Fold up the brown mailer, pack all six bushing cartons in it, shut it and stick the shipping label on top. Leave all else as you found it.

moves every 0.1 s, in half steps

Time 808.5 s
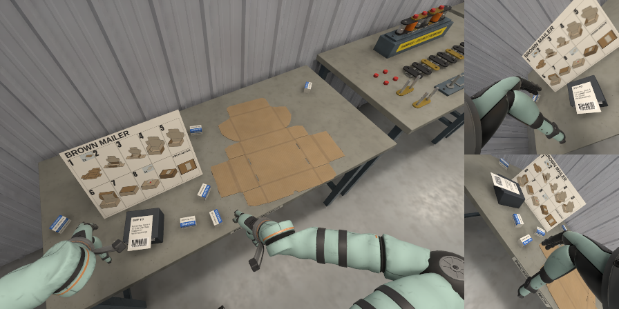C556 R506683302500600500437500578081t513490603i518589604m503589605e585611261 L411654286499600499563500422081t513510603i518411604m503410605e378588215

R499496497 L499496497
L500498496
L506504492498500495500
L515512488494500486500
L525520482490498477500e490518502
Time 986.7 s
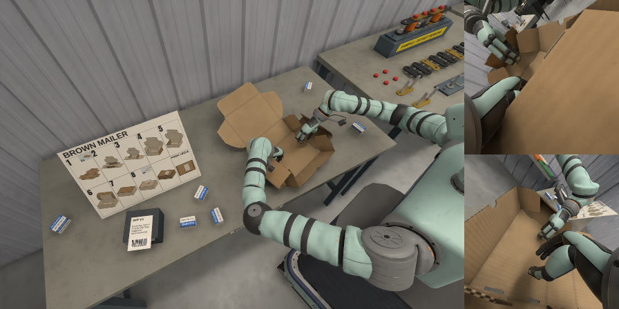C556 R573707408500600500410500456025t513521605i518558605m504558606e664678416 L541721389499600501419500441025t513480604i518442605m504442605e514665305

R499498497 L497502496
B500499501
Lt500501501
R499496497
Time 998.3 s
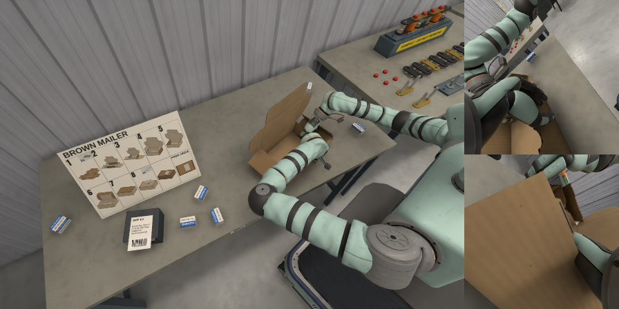C556 R577717423481596519428499431000t512533604i517543605m505543605e669684412 L584710386499600501429500429025t513480604i518442606m504442605e518657316

hold
L499496502
R502502496502500501500 L496494503
R502502496511500510500 L496496503m499498500
R503504495521502520500
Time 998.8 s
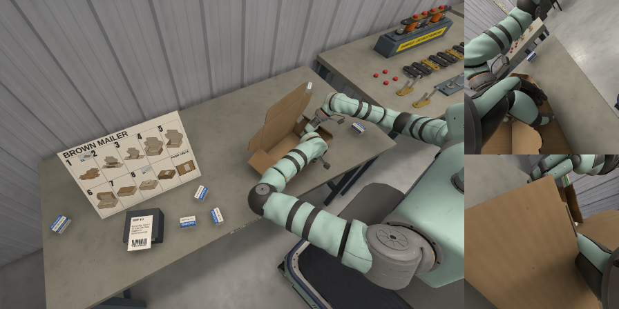C556 R577717423476594524428499431000t512533604i517543605m505543605e670685411 L584710386499600501429500429025t513480604i518442606m504442605e518657316

R504504493526502525500
R505504491526500525500 Lm499498501
R504504493526500525500e529540457
R504504493527500525500 L500496500m499498501
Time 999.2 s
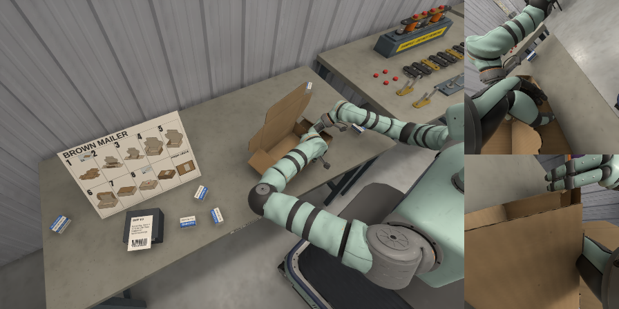C556 R577717423461583539427499431000t513533604i517542605m504543605e677692404 L584710386499600501429500429026t513480604i518442606m504442605e518657316

R505504494527500525500
R505506494526502523500
R503504495518502514500t508529485m500491495
R502502496506500505500
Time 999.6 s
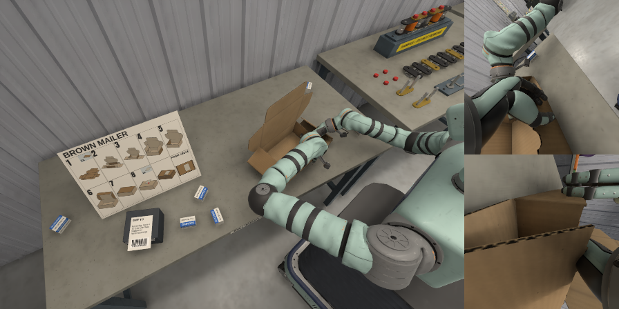C556 R577717423450569553427499432000t514533604i517542605m505543605e682698396 L584710386499600501430500429026t513480604i518442606m503441606e518657316

R502504496
Rm499489494 Lm499500500
L504496497t500503500i499497499m499497499
Rm499490495 L511492488t500508500i499492499m499490499
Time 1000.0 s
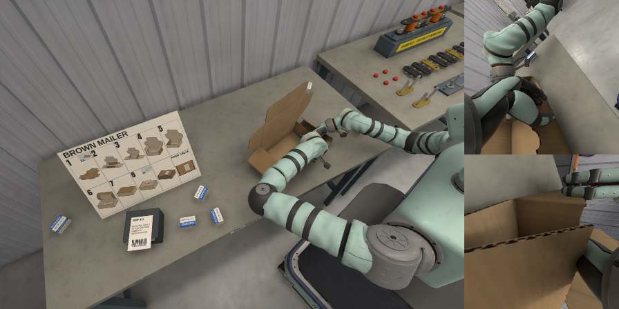C556 R577717422451570552427499432000t514533604i517542605m501542605e682698396 L584709386499600501430500429028t513481604i518441605m503440605e518657316

Rm502496498 L518484478t500510500i500490500m499487499
L520462470m501491500
L516438465m501498500
Rt506528485m502493497 L501424455502500496500
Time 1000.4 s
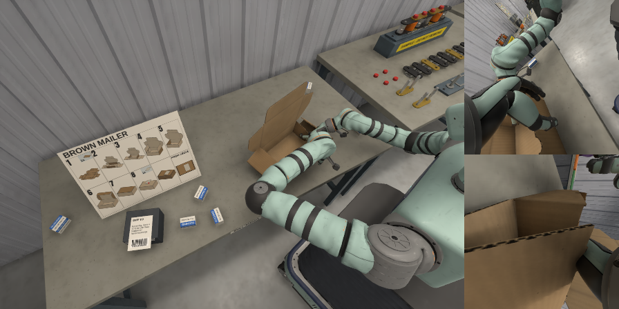C556 R577717422451569552427499432000t514533604i517543605m503543606e682698396 L587699379499600502430501429046t513489604i518432605m503430605e516652315

L477424445505498494500
L443446445510498489500
Rt505528484m500492495 L415472451514498487500
L401486453515498485500
